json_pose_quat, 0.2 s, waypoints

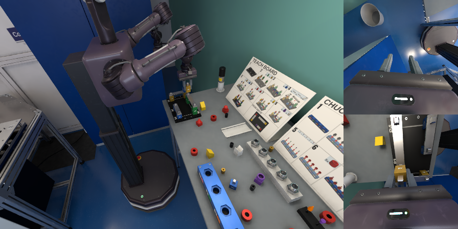R 418 67 134, 0 0 -100, -100 -2 0, 27. L 323 534 142, -1 0 -100, -43 -90 0, 46. Base. Camera 180 -795 707, 10 74 -66, 97 -22 -11
{"right": {"position": [0.418, 0.067, 0.134], "rotation": [0.001, 0.716, -0.698, 0.002], "gripper": 0.027}, "left": {"position": [0.323, 0.534, 0.142], "rotation": [0.001, 0.975, -0.223, -0.005], "gripper": 0.046}, "base": [0.000, 0.000, 0.000]}

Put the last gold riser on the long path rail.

{"right": {"position": [0.418, 0.067, 0.128], "gripper": 0.000}}
